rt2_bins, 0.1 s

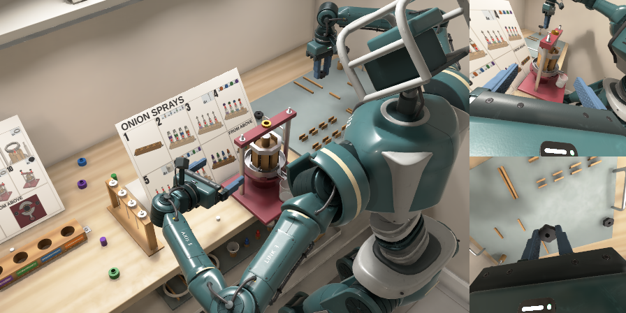R 509 -290 166, 0 0 -100, 12 99 0, 29. L 327 282 203, 25 -95 -21, -97 -25 0, 109. Base. Camera -398 806 1057, 58 -46 -67, -64 -77 -3

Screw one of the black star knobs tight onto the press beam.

0 122 141 136 128 128 136 199 128 128 128 128 128 128 3 128 128 128
